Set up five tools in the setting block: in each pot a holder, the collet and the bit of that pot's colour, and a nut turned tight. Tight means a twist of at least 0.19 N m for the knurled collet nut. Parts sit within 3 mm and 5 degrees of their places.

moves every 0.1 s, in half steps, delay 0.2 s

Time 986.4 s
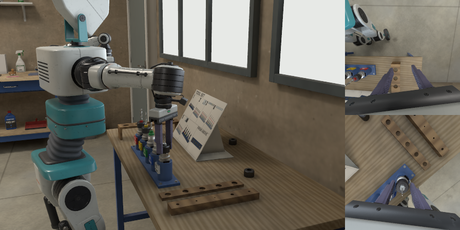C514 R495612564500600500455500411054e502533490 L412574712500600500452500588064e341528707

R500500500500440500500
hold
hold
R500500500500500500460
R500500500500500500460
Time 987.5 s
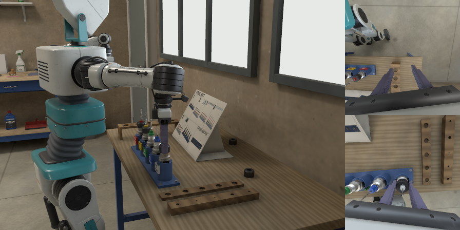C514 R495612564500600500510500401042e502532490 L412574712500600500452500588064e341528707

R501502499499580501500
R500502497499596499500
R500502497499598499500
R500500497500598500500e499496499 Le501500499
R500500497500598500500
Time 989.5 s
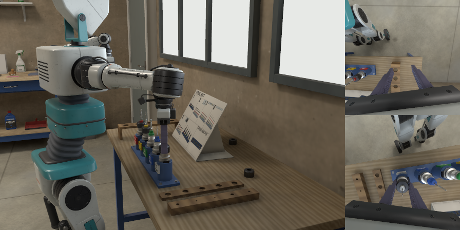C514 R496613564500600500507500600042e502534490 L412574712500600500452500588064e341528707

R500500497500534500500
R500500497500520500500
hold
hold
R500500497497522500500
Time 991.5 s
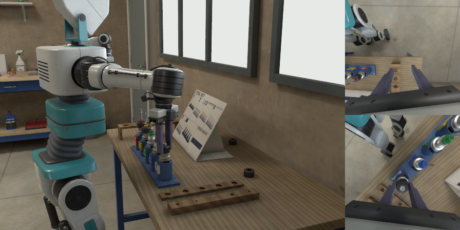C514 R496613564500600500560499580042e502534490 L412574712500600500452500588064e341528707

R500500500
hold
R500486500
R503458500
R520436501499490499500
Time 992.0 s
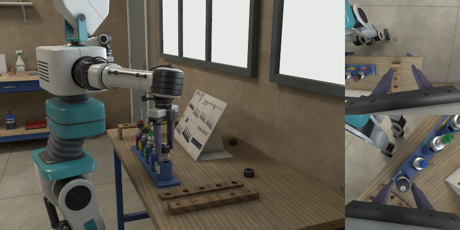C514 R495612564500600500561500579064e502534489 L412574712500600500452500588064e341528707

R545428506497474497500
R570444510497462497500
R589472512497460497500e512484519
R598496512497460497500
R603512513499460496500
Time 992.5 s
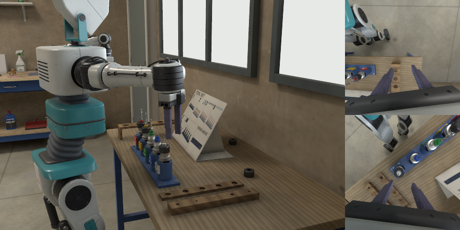C514 R507597565502600499543500590064e502530490 L412574712500600500452500588064e341528707

R603524513499460493500
R601530512499460493500
R598534512500460494500
R598538512500458494500
R598540512502458493500e516506534
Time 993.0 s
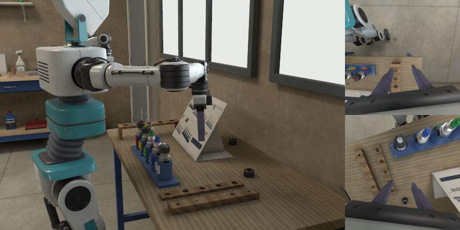C514 R535601569505600499506500600064e507530497 L412574712500600500452500588064e341529707

R597540513502460493500
R595542514502460493500
R594546513502460493500
R593550511502460493500
R590554514503460495500
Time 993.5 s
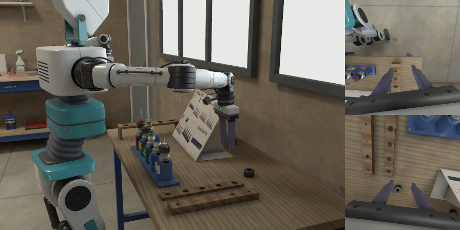C514 R562612572509600503467500594064e512533508 L412574712500600500452500588064e341529707

R577558512503462495500
R559560509502468493500
R537554505500478494500
R514542501500490497500
R503526500
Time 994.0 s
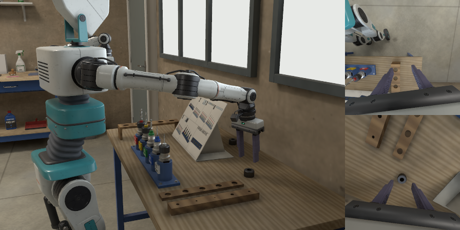C514 R582627575510599509437500578064e516542526 L412574712500600500452500588064e341529707

hold
hold
hold
hold
hold
R499526501
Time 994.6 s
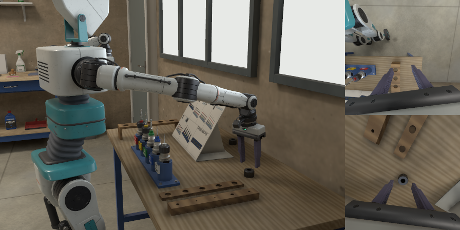C514 R583631575511599509435500576064e515545529 L412574712500600500452500588064e341529707

R499552501
R499552501
R500536500
R500522500
R500512500
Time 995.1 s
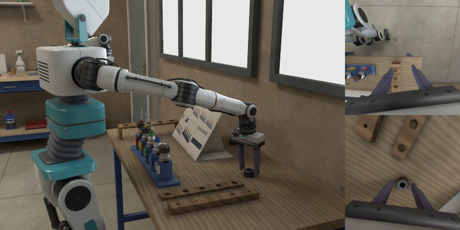C514 R583640576510599509435500576064e515550532 L412574712500600500452500588064e341529707

R500506500
hold
R500500500
R500500500500500500460
R500500500500500500460
R500500500500500500460
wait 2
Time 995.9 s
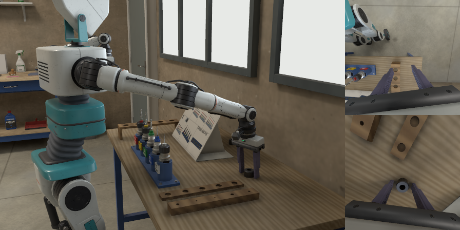C514 R583643576511599509435500576064e514552533 L412574712500600500452500588064e341529707

R500500500500500500460
R500500500500500500490
R500500500500500500490
R500500500500500500490
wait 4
R493472501
R481446503500496500500
R457430506500476500500
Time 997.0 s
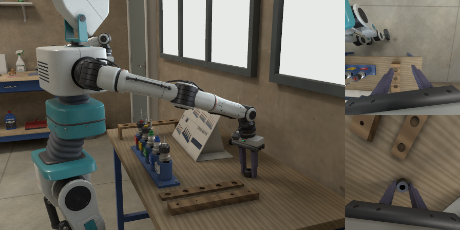C514 R583643576511599509435500576042e514552533 L412574712500600500452500588064e341529707

R431430510501454501500
R419432511501444501500
R416436511500442503500
R414438512500442503500e489468454
R413438513500442503500e487468458
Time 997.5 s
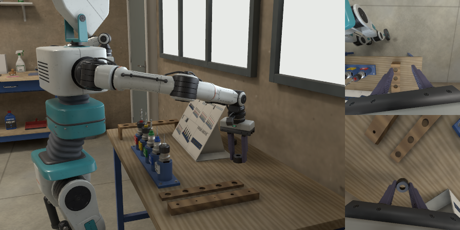C514 R569626577509599512416501555042e514541516 L412574712500600500452500588064e341529707

R411440512500442503500
R410440510500442503500
R411440512500442503500
R413440510499442501500
R411440512499442501500
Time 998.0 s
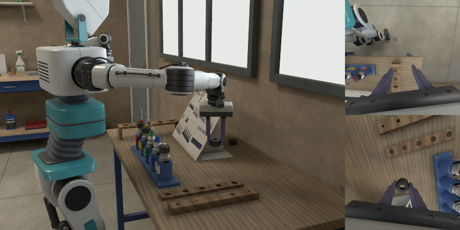C514 R545609580501599514400501502042e510534504 L412574712500600500452500588064e341529707

R411442512500442503500
R411444512500442503500
R410444510500442503500
R406446511500442503500e505478514
R406450511501442501500e506474522
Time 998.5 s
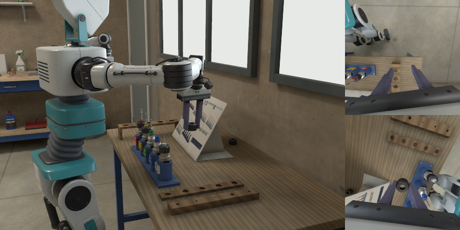C514 R520593583494599512414501450042e509530501 L412574712500600500452500588064e341529707

R404460513500442500500
R404472513499444501500
R423502510500450503500
R449530505500458503500
R473536503500476503500
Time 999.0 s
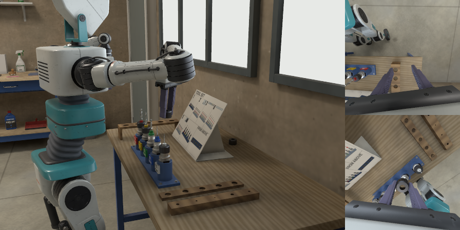C514 R494582586489599507452501412042e511524507 L412574712500600500452500588064e341529707

R491528502
R499514501
R500504500
hold
hold
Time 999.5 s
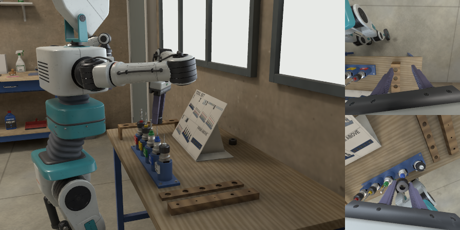C514 R487589586487599504470500404042e512527510 L412574712500600500452500588064e341529707

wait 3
R499532501
R499564501e501518501
R499576501
R500570500
R500556500
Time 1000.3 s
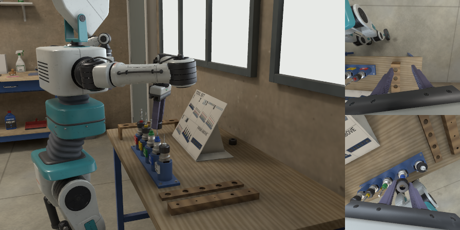C514 R487596587487599504470500405042e512529511 L412574712500600500452500588064e341529707

R500538500
R500524500
R501516499
hold
R500502500
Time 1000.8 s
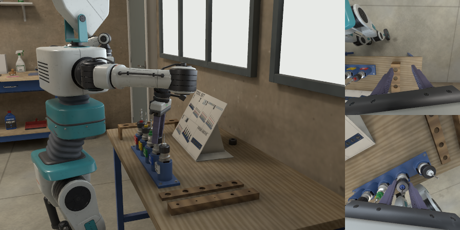C514 R487610587487599504470500405042e513535511 L412574712500600500452500588064e341529707

hold
hold
R500500500
hold
hold
hold
R500500500500500500512
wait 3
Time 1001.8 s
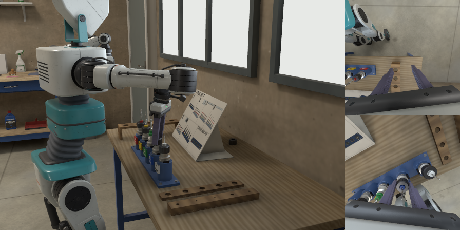C514 R487611587487599504470500405042e513536511 L412574712500600500452500588064e341529707

R500500500499500499500
R501502499496500490500
R501502499494500484500
R501502499495500483500
R503500500497488484500
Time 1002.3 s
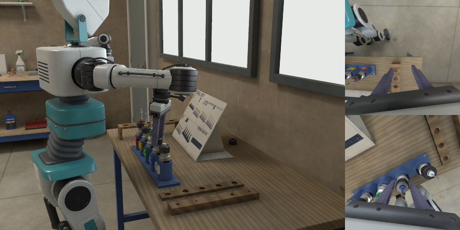C514 R487611587490599503470500405054e513536512 L412574712500600500452500588064e341529707

R503500500498462491500
R500500500499440499500
R500500500500432500500
R500500500500442500460
R500500500500470500460
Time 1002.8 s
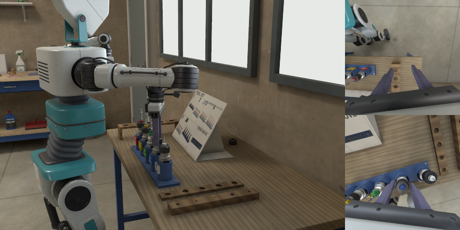C514 R487611586500600500496500400054e514535517 L412574712500600500452500588064e341529707

R500500500500492500460
hold
R500500500500500500460
R500500500500500500490
R500500500501500501490
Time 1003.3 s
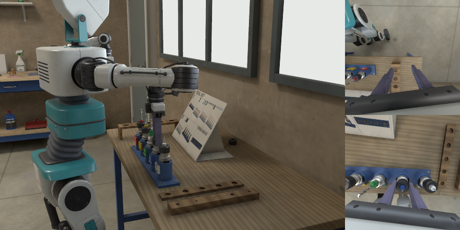C514 R487611586501600500523500403042e514535517 L412574712500600500452500588064e341529707

R500500500501500501490
hold
hold
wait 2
R500500500500548500500e501494499
R500500500500594500500
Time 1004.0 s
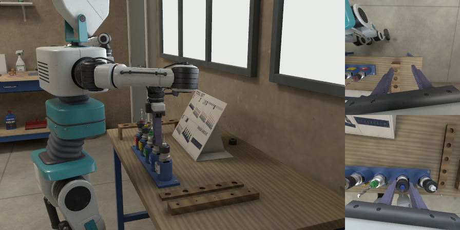C514 R487611586500600500523500403042e514535517 L412574712500600500452500588064e341529707

R499500499500606500500
R499500499501608501500
R500500500501608501500
R500500500500608500500e500500503
R500500500500608500500
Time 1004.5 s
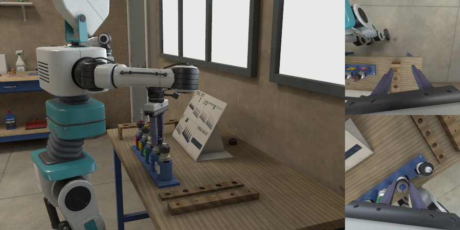C514 R488611586500600500449500414042e514535517 L412574712500600500452500588064e341529707

R499500499500608500500
R499500499501608499500
R499500499501610499500e499502499
R500500500500610500500
R500500500500608500500
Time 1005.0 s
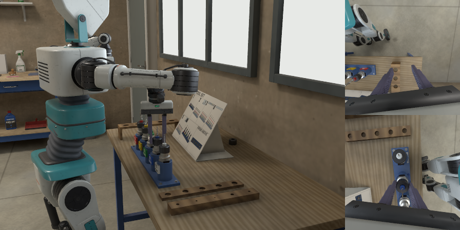C514 R487611586500600500400500500042e514537516 L412574712500600500452500588064e341529707

R500500500500608500500
R499500499500608500500e499504501
R499500499500608500500
R499500499500608500500
R499500499499608499500e501502507
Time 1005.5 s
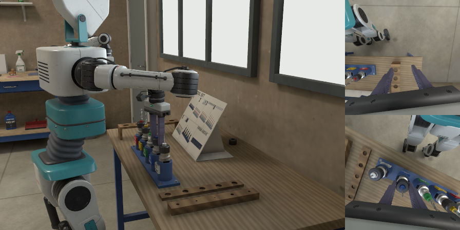C514 R488612586500600500450500587042e514538516 L412574712500600500452500588064e341529707

R499500499497608500500
R500500500499608501500
R500500500500602500512
R500500500500564500500
hold
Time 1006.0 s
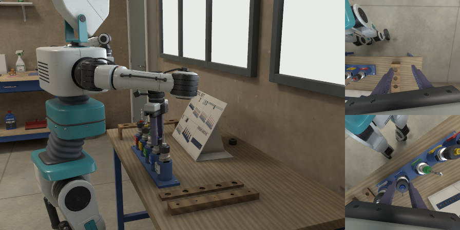C514 R487612587500600500549500587042e514540516 L412574712500600500452500588064e341529707

hold
R500500500499492499500
R500500500499454499500e502490506
R500500500500412500500
R500500500500394500500
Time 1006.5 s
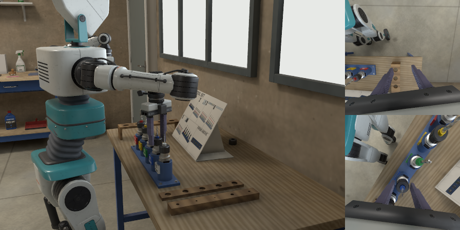C514 R487612586500600500570500571054e514541516 L412574712500600500452500588064e341529707

R500500500500392500500
R500500500500392500500e501488499
R500500500500392500500
R500500500500392500500
R500500500500392500500
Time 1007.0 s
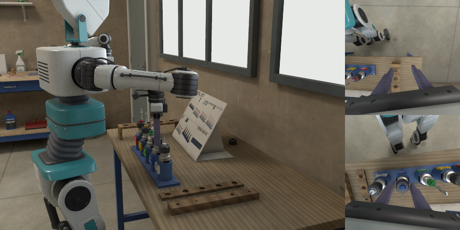C514 R487612586500600500483500598054e514538516 L412574712500600500452500588064e341529707

R500500500500392500500
R500500500500392500500e500494500
R500500500500392500500
R500500500499392501500
R500500500499392501500e501490504
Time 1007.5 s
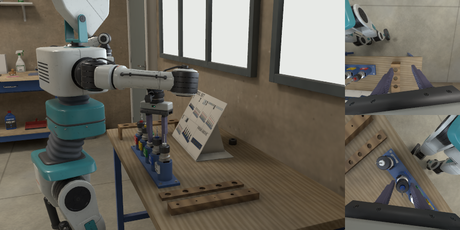C514 R487612586500600500406500535054e514537516 L412574712500600500452500588064e341529707

R500500500500392500500
R500500500500392500500
R499500499500392500500
R500500500500392500500
R500500500500392500500e501488499
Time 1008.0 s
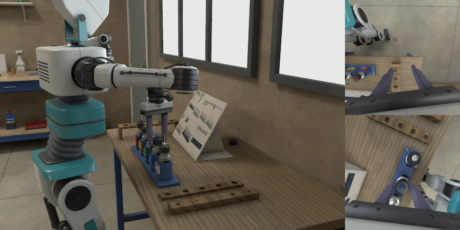C514 R487612586500600500423500437054e514536517 L412574712500600500452500588064e341529707

R500500500500392500500
R500498500500390500500
R500500500500392500500
R501500501500392500500
R500500500500392500500e501494504
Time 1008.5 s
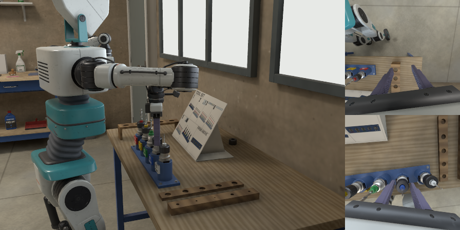C514 R487612586500600500516500401054e514534517 L412574712500600500452500588064e341529707

R500500500499392499500
R500500500499392499500
R500500500500400500500
R501500499500438500500
R501500499500478500500
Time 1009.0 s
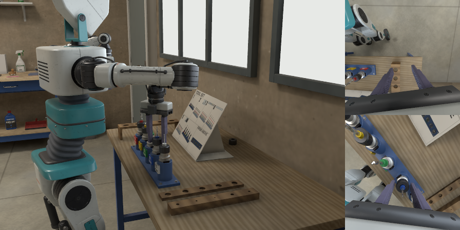C514 R487612586500600500593500464054e515533517 L412574712500600500452500588064e341529707

R500500500
R500500500500502500460
R500500500500502500460
R500500500500500500460
R500500500500500500460
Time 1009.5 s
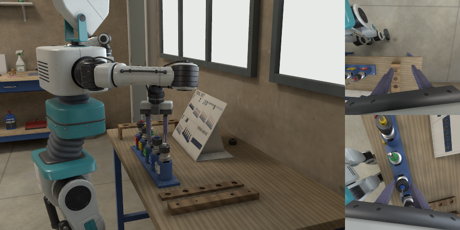C514 R487612586500600500600500491054e514533517 L412574712500600500452500588064e341529707

R500500500500500500490
R500500500500500500490
R500500500500500500490
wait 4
R500500500500546500500e500494500
R500500500500592500500
R500500500500608500500
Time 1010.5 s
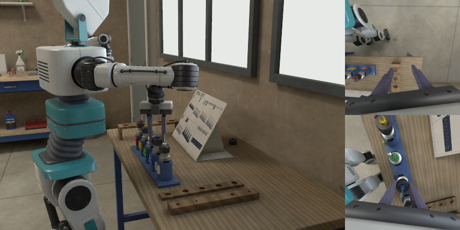C514 R487612586500600500599500486042e514533517 L412574712500600500452500588064e341529707

R500500500500608500500
R500500500500608500500e501502501
R500500500500608500500
R501500499500608500500
R501500499500610500500
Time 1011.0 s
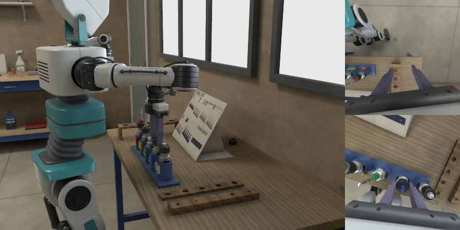C514 R487612586500600500539500408042e515534517 L412574712500600500452500588064e341529707

R501500499500610500500e500500497
R501500499500608500500
R501500499500608500500
R501500499500608500500
R501500499500608500500e499504501
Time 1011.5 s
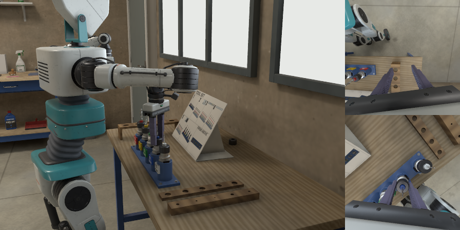C514 R487612587500600500441500420042e514535517 L412574712500600500452500588064e341529707

R501500499500610500500
R500500497500610500500
R500500497500608500500e499502501
R500500497499608499500
R500500497499608499500
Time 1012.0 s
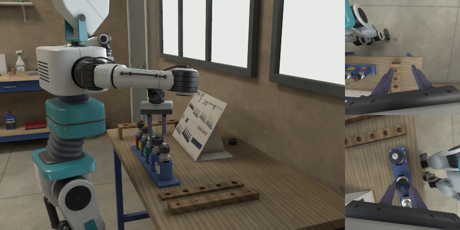C514 R487612587500600500401500511042e514537516 L412574712500600500452500588064e341529707

R500500497500608500500
R499500499500608500500e500500500
R499500499499608499500
R499500499500608500500
R499500499500608500500
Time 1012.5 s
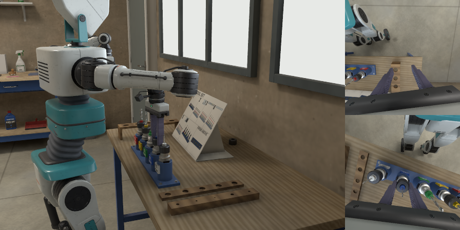C514 R488612587500600500459500591042e514538516 L412574712500600500452500588064e341529707

R499500499499608501500
R499500499499610501500e500504500
R499500499500602500513
R500500500500562500500
hold
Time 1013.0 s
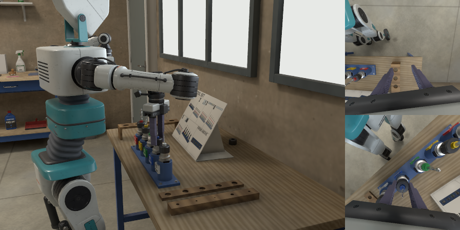C514 R488612586500600500558500581042e514540516 L412574712500600500452500588064e341529707

hold
R500500500500500500500
hold
R500500500500492500500
R500500500500454500500
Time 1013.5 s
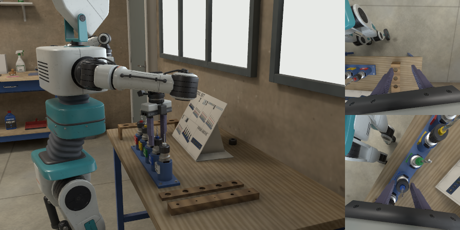C514 R487612586500600500572500570055e514541516 L412574712500600500452500588064e341529707

R500500500500414500500e501490501
R500500500500394500500
R499500501500392500500
R500500500500392500500
R500500500500392500500e501488499
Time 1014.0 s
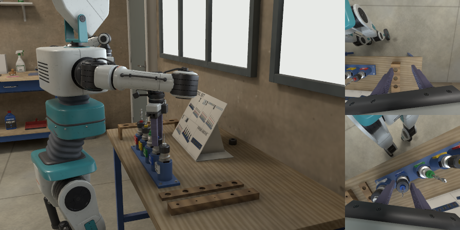C514 R487612586500600500514500599055e514539516 L412574712500600500452500588064e341529707

R500500500500392500500
R500500500500392500500
R500500500500392500500
R500500500500392500500
R500500500500392500500e500492500
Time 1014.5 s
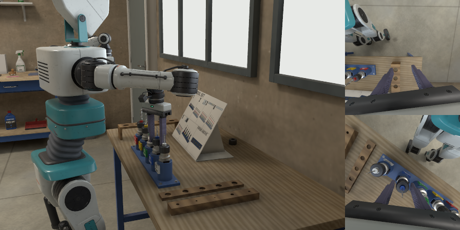C514 R487612586500600500422500562055e514538517 L412574712500600500452500588064e341529707

R500500500500392500500
R500500500500392500500
R500500500500392500500
R500500500500390500500e501488501
R500500500499390501500
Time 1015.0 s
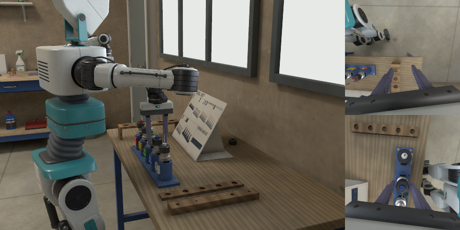C514 R487612586500600500407500464055e514537517 L412574712500600500452500588064e341528707

R500498500499392501500
R500498500500392500500
R500500500500392500500
R500502500500392500500e501492501
R500502500500392500500
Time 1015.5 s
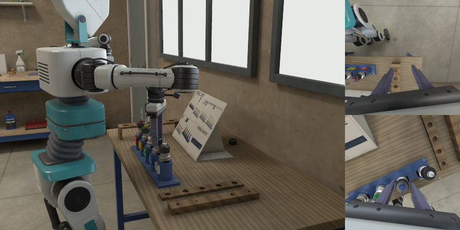C514 R487612586500600500485500401055e514535517 L412574712500600500452500588064e341529707

R500500500500392500500
R500500500500392500500
R500498500500392500500e500492500
R500500500500392500500
R500500500500400500500
